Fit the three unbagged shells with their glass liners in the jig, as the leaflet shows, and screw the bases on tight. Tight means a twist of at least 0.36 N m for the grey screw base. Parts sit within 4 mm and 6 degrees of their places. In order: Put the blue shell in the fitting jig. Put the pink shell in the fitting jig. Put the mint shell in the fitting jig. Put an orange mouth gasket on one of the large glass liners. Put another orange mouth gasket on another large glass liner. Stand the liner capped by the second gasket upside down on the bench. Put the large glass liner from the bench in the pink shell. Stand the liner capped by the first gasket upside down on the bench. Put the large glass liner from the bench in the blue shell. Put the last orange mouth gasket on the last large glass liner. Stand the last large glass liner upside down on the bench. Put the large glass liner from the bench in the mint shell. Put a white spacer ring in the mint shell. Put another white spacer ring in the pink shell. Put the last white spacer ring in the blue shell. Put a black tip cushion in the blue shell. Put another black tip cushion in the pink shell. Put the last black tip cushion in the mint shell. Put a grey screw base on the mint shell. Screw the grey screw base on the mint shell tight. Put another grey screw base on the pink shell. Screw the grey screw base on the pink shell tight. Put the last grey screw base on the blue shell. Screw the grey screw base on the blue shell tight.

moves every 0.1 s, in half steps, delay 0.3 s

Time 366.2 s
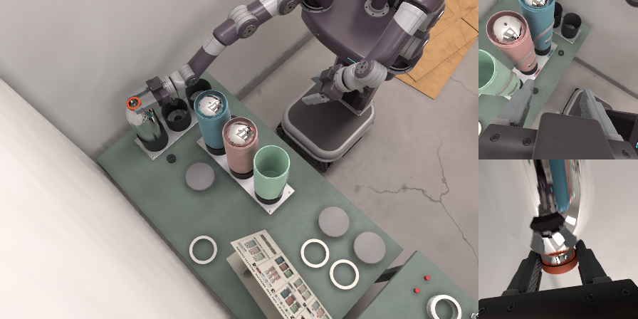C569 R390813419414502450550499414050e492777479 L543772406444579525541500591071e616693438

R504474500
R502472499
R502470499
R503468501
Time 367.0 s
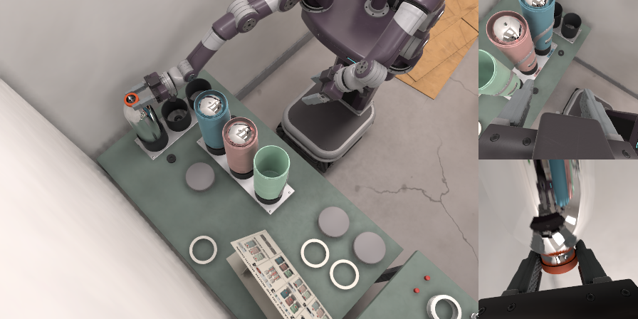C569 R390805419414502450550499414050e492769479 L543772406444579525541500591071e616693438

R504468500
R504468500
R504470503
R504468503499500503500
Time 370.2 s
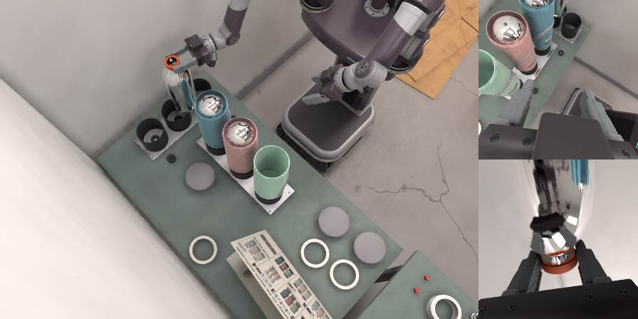C569 R430786444414501450550500414050e508724489 L543772406444579525541500591071e615694438

R549498517500498500500
R551500517500498500500e509492500
R548496516 Le499500498
R548500514e505496493
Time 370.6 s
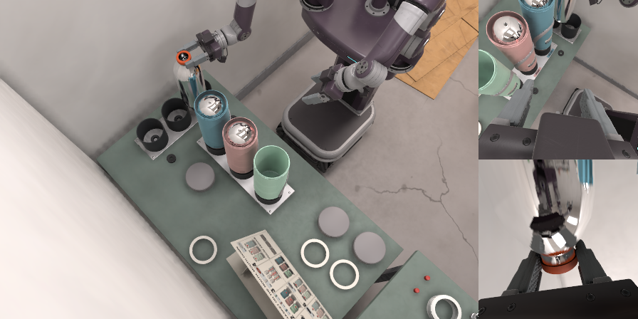C569 R440786448414501450550500414050e511721489 L543772406444579525541500591071e615693438

R548504511 Le501506502
R548500507e508500489
R549506504500498500500 Le501506502
R548504498
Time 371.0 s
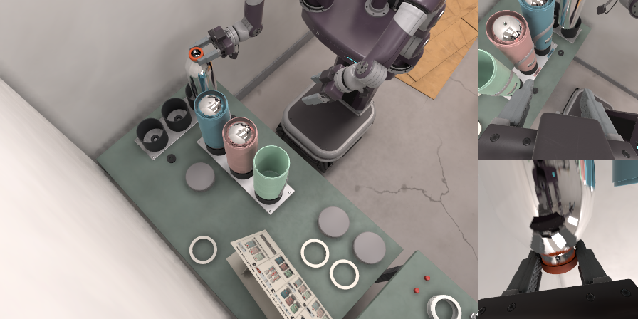C569 R450787452414501449551500414050e513719490 L543772406444579525541500591071e615693438

R549512495
R550510488499498503500e508514462
R550514483 Le499500498
R549512482
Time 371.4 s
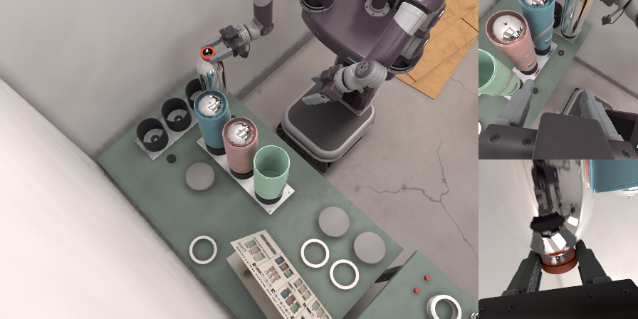C569 R460788452414502448552500414050e517719487 L543772406444579525540500591071e615694438

R549512482
R546510481
R542512481498498501500
R534510483
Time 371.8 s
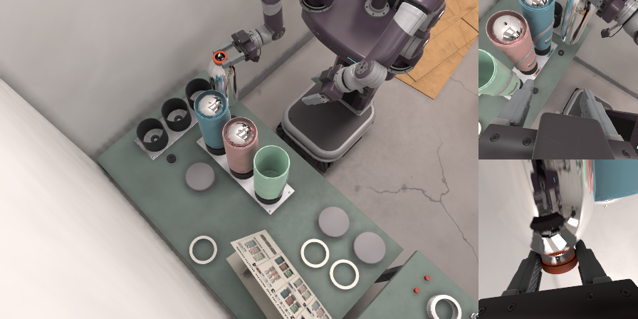C569 R470791449415501448552500415050e520722479 L543772406444579525540500591071e615694438

R528506485e519510470
R526506489
R521506494
R514504497500498500500
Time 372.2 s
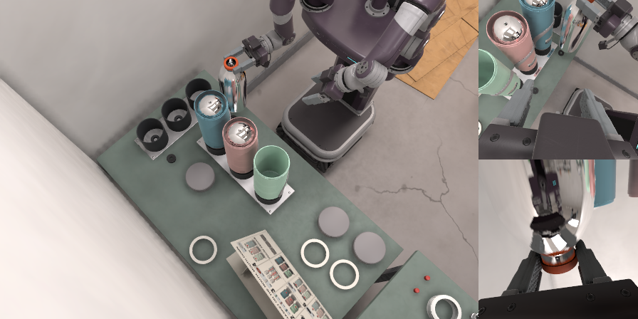C569 R479794445415501447553499415050e526725472 L543772406444579525540500591071e615693438

R511500499
hold
R504498500
hold
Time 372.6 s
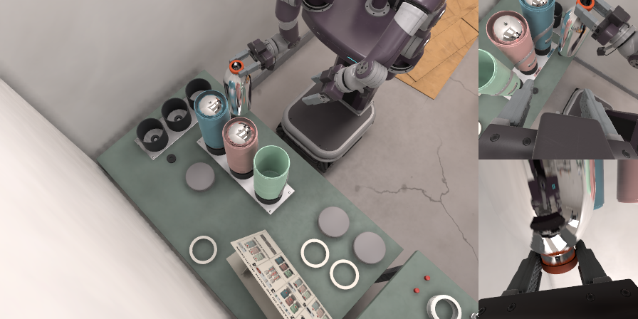C569 R483796443415501447553499415050e529727468 L543772406444579525541500591071e615693438

hold
hold
hold
hold
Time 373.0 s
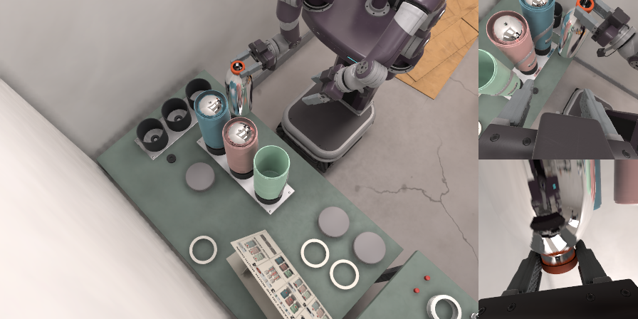C569 R484796443416501446554499416050e530728467 L543772406444579525541500591071e615693438

R499496503
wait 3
R503498501
R503498501501500502500
hold
R503498501504500503500
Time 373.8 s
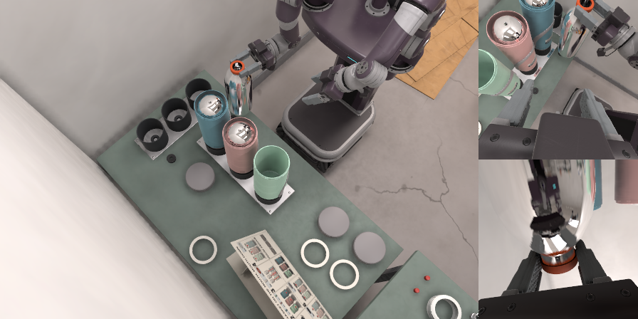C569 R484796443416501446554499416050e529727467 L543772406444579525541500591071e615693438

R504500500506500504500
R505500497508500507500
R505502497511500508500
R507502496513500509500
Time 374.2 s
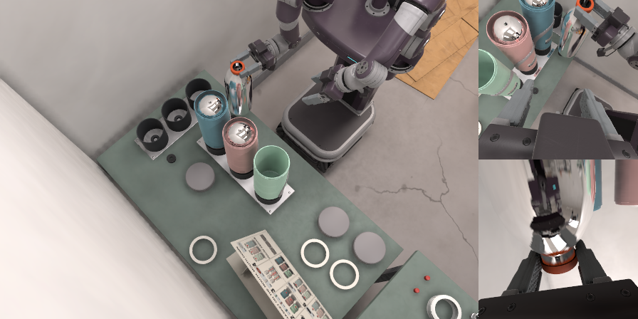C569 R484796443416501446554501416050e529728467 L543772406444579525541500591071e615693438

R509504495517500511500
R508506494518500513500
R508506494521500514500
R509504495523500515500
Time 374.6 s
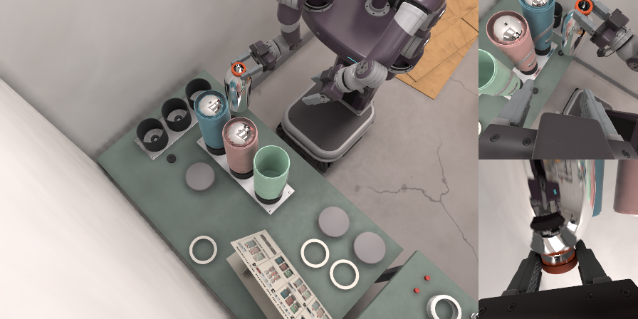C569 R485797442415501447553511416050e530729466 L543772406444579525541500591071e615693438

R511506495523500515500
R511508495523500515500
R510508493523500515500
R510508493524500517500
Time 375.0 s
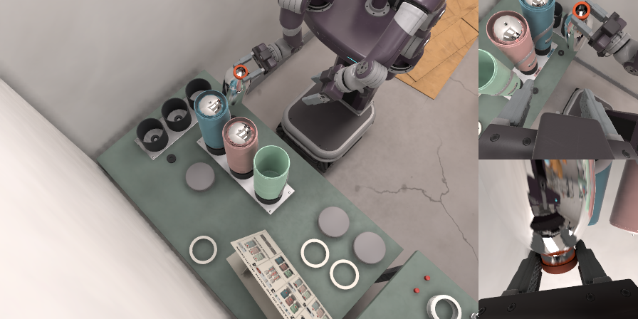C569 R486799440415501447551530419050e532731463 L543772406444579525540500591071e615693438

R511508495524500517500
R512508494523500515500
R512506494523500515500
R512506494526500516500
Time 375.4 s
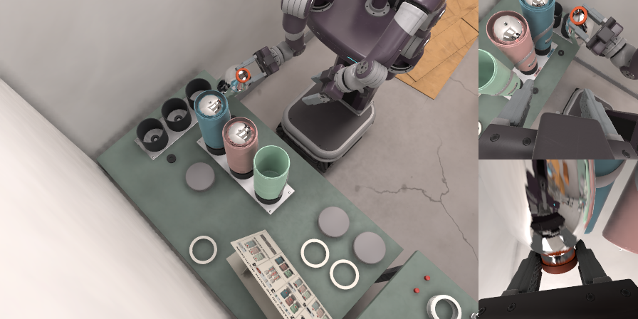C569 R488802439415501447546549426050e534734460 L543772406444579525540500591071e615693438

R511506495526500516500
R508508494524500517500
R508508494524500517500
R509508495527500518500
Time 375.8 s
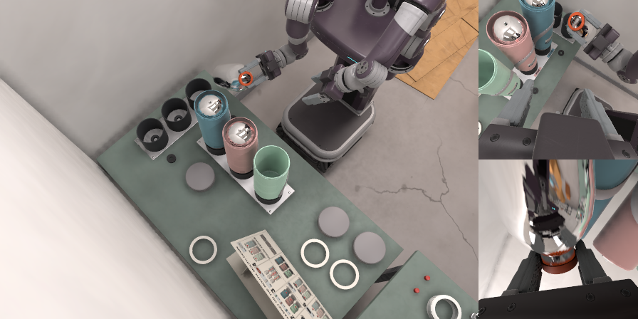C569 R491804437415501448540566436050e537736458 L543772406444579525540500591071e615693438

R509508495527500518500
R510510497527500518500
R508510498527500518500
R508512498529500517500
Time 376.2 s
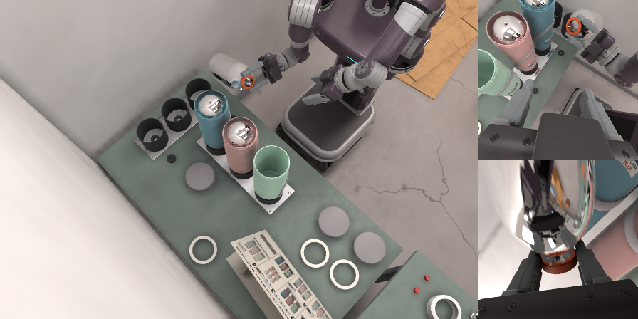C569 R492806435414500448531581449050e539738455 L543772406444579525540500591071e615693438

R508512498529498517500
R508510498527498518500
R506512499527500518500
R506510499527502518500
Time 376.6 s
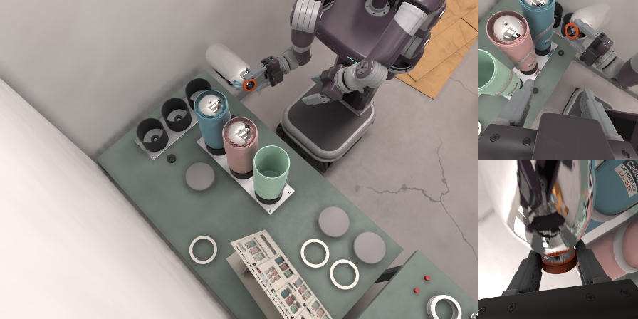C569 R494809434414500448521592466050e540742453 L543772406444579525540500591071e615693438

R506510499527500518500
R506512499529500517500
R506512499529500517500
R508512498527500518500
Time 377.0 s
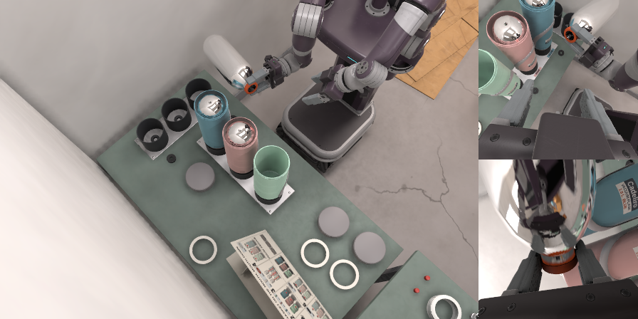C569 R495812434414500448509598484050e542745451 L543772406444579525540500591071e615693438

R506510499527500518500
R506512499530500519500
R506510499530500519500
R506510499527500518500
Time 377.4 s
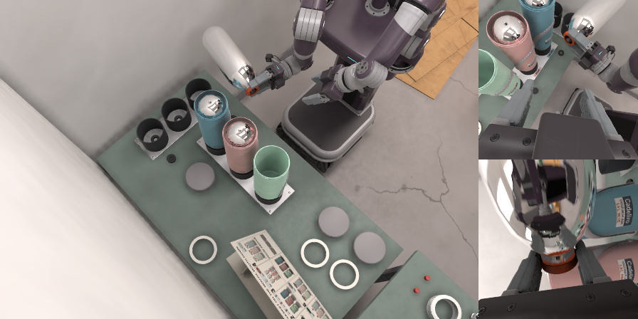C569 R496815433414500448498600503050e543749450 L543772406444579525540500591071e615693438

R506510499527500518500
R506510499527500518500
R506512499527500518500
R504512498527500518500 L500498504
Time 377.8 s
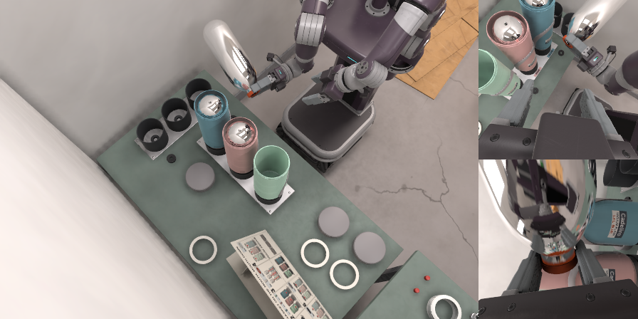C569 R497818432414499448486596523050e544752448 L543772406444579525540500591071e615693438

R504512500526500516500 L498498505
R506510499526500516500 L496498505
R506510499526500516500 L496498505
R506510499526500516500 L496498505
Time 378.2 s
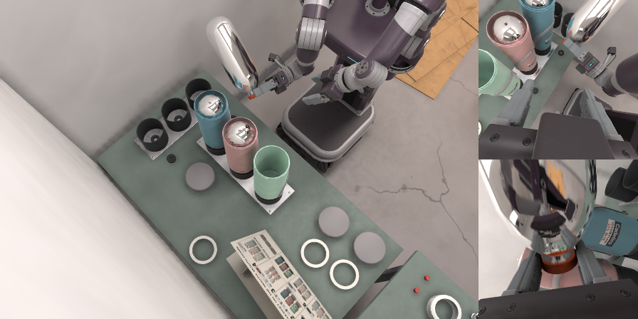C569 R498821432414498448474588540050e545756447 L543772406444579525540500591071e615693438

R506510499526500516500 L495498507
R506510499526500516500 L493496508
R504508498526500516500 L491496509
R504508498524500517500 L491498509
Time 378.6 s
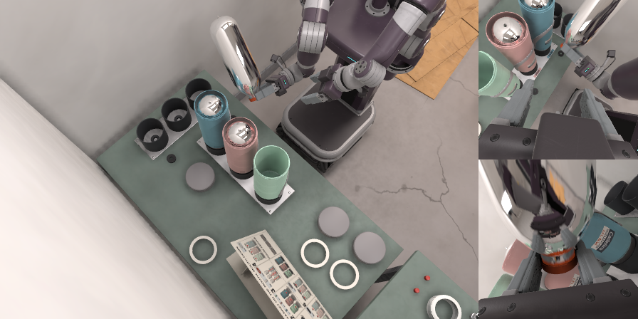C569 R499824431415499448465576555050e546758446 L542772407444579525540500591071e615693438

R506510499523500515500 L491498509
R506510499523500515500 L490496507
R506510499526500516500 L490496507
R504508500526498516500 L490498507
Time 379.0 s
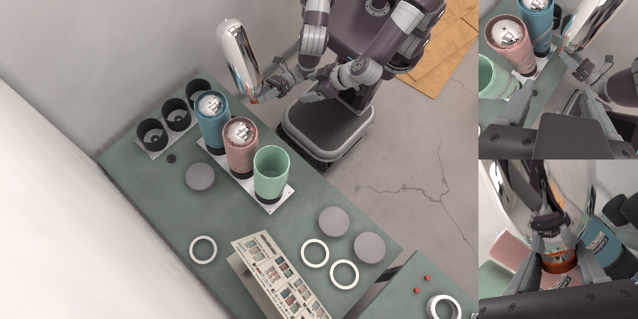C569 R500827430415498448457560568050e547761445 L540771408444579525541500591071e614693438

R504508498523498515500e502514490 L489498510
R504508498523500515500 L489496510e497506504
R506508499522500516500 L488496508
R506508499521500514500 L490496507
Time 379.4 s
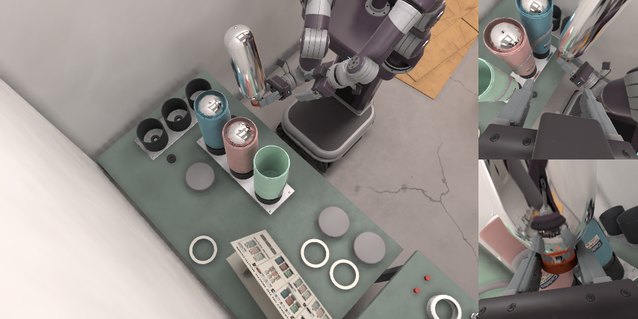C569 R501829429415499447451541577050e548764444 L537771409444579525541500591071e613693438

R504508500520500512500 L491496509
R504510500520500512500 L491498509
R504508500517500511500 L490498507
R504506500514500511500 L492498506
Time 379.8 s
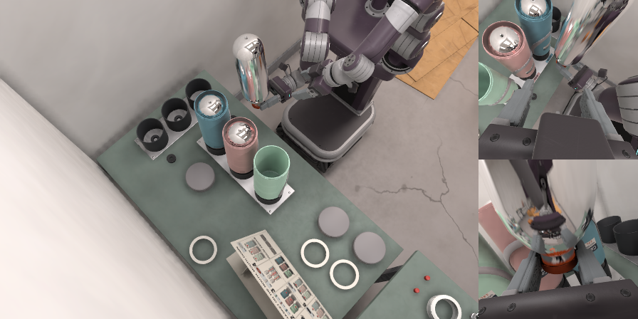C569 R502832429415498447448523582050e549767443 L535771410444579525540500591071e613694438

R503504501511500508500 L493496508
R503502501507500505500 L495496507
R501500502506500504500 L495498507
R501500502504500503500 L496498505
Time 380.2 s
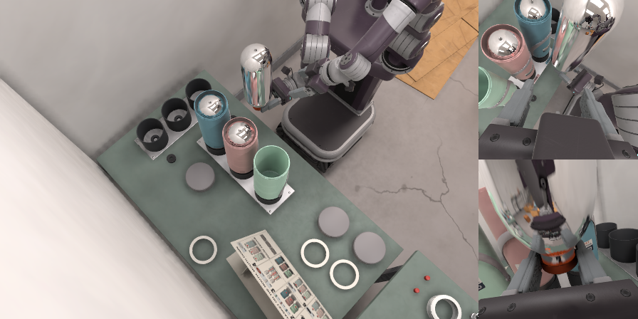C569 R503835428415498447447507584050e550769443 L533771411444579525541500591071e612694438

L497498504
R501498502501500502500
hold
hold
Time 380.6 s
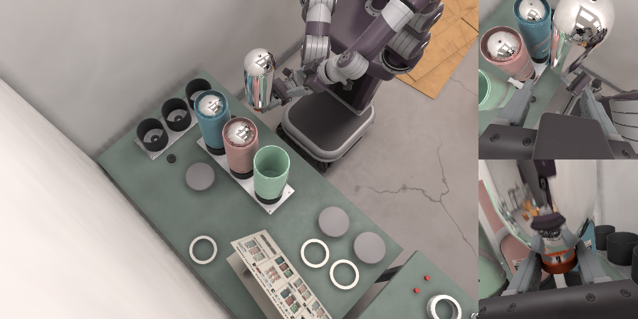C569 R503835428415499447447501585050e550770443 L531771412444579525540500591071e611694438

hold
hold
R501502502e501506497 L500504504e500508500
R501514502e501518497 L500516504e500518500
R501528502e500530500 L501530502e500532500
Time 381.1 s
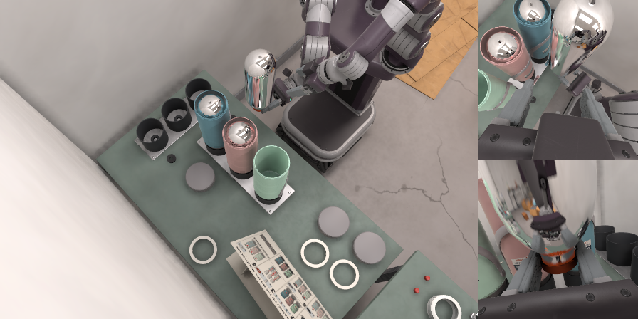C569 R503836428415499447447500585050e550770443 L531771412444579525540500591071e611694438

R501538502e501540502 L501540502e499540498
R501548502e500550500 L501548502e496544497
R501548502e500550500 L502550504e496542497
R501542502e500544500 L502546504e497542499
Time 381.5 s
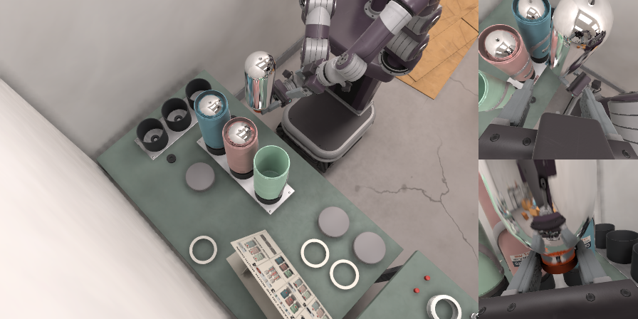C569 R503838428415499447447500585050e550774442 L531773413444579525540500591071e611698438

R501538502e500540500 L501540502e500542500
R501536502e500540500 L501538502e500542500
R501538502e500542500 L501540502e500542500
R501538502e500542500 L501540502e500542500
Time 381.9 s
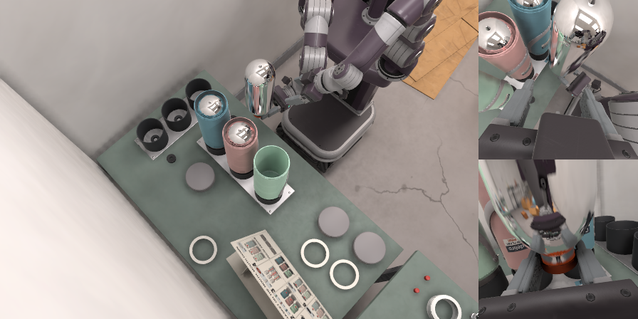C569 R503850428415498447447500585050e550785442 L531786413444579525541500591071e610707438

R501538502e500540500 L501538502e500542500
R501540502e500542500 L501540502e500542500
R501540502e500542500 L502540504e500542500
R501536502e500538500 L502538504e500540500
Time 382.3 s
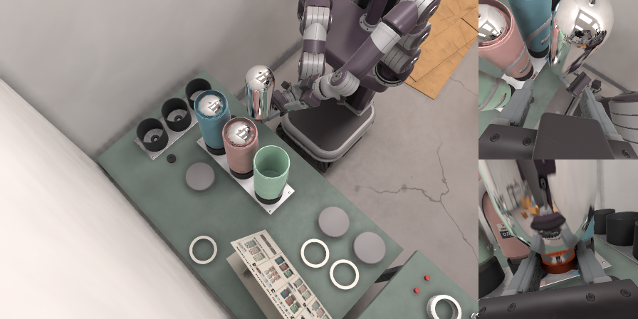C569 R503859428415498447447500585050e550794442 L531794412444579525541500591071e610716438

R501534502e499538498 L501538502e500540500
R501534502e499538498 L501536502e500540500
R501530502e500532500 L501530502e501540502
R501520502e498522501 L501520502e504534503
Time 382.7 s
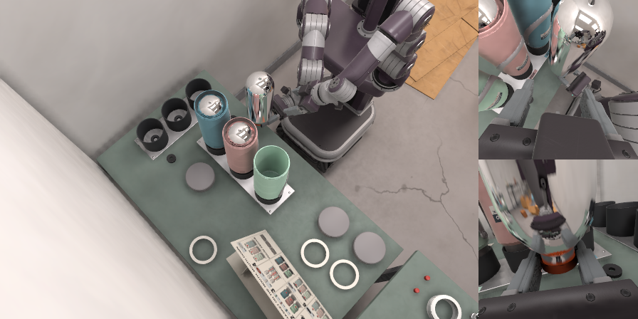C569 R503868428415499447447500585050e551803442 L531803413444579525540500591071e611725438

hold
hold
hold
hold
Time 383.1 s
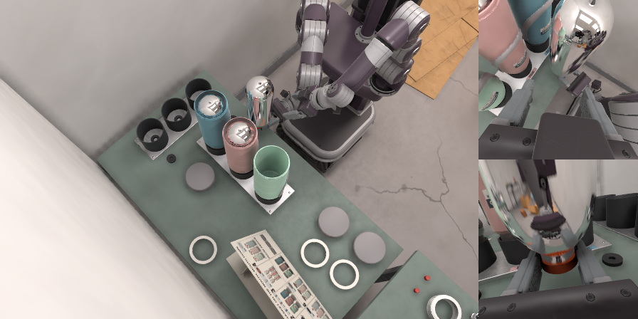C569 R503875428415499447447500585050e551810442 L531810412444579525540500591071e611734438

hold
R500502500
R498506501
R498510501
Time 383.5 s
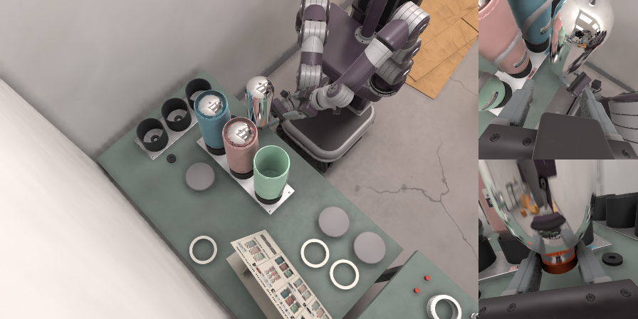C569 R503875428415499447447500585050e551810442 L531810412444579525540500591071e611734438

R498516501
R497520499
R497522499501500502500
R497522499
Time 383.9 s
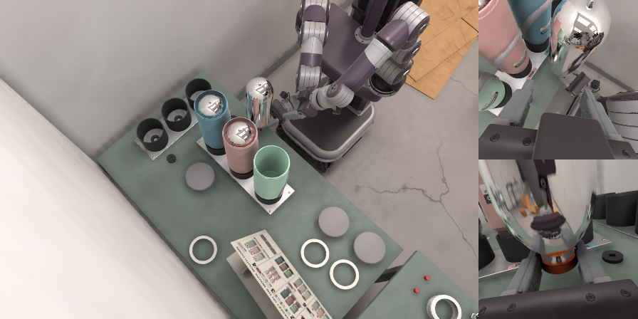C569 R503877428415498447447500585050e550812442 L531810412444579525541500591071e611734438

R497522499
R497522499
R497520499
R498514501
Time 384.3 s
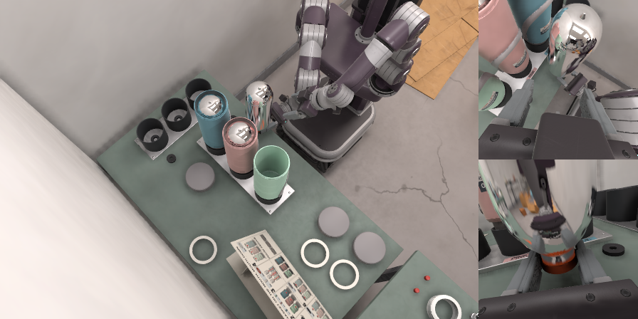C569 R502882427415498447447500585050e549817443 L531810412444579525540500591071e611734438

R501506502501500502500
R501502502
hold
hold
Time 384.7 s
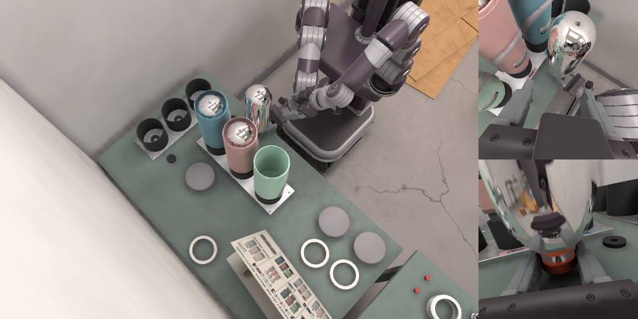C569 R501887427415498447447499585050e549821443 L531810412444579525540500591071e611734438

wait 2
R501498502
R501500502
R501500502
R501502502
